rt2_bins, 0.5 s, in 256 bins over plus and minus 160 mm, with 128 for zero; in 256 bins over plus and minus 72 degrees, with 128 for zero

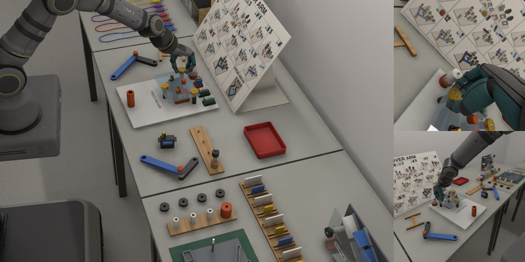R 566 178 62, -1 -1 -100, 99 13 -1, 18, tips 13 21 104, 19 53 105, 3 50 105. Camera 353 -1159 1134, 14 69 -71, 99 -16 4

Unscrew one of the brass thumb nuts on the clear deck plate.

0 129 129 129 128 127 202 246 128 128 128 128 128 128 128 128 128
